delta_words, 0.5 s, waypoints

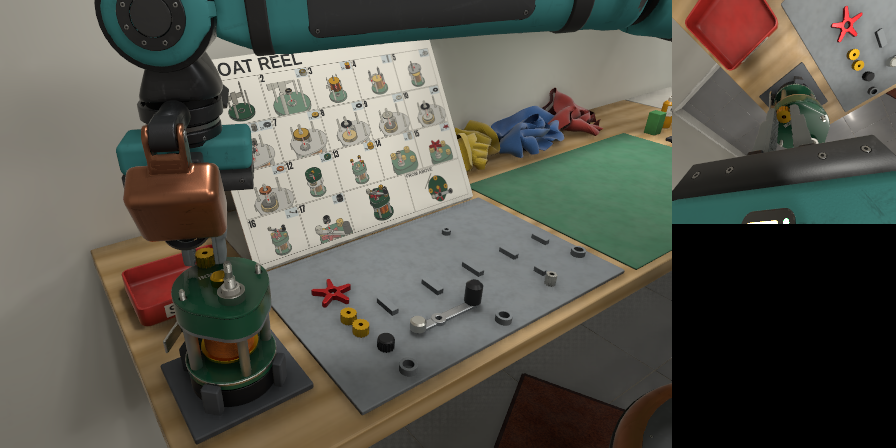R -135 272 432, 0 100 0, 99 0 13, 19. Camera 409, -1 49 87, 100 2 0

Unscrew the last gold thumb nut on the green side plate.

R right 0 ccw 49 close 5
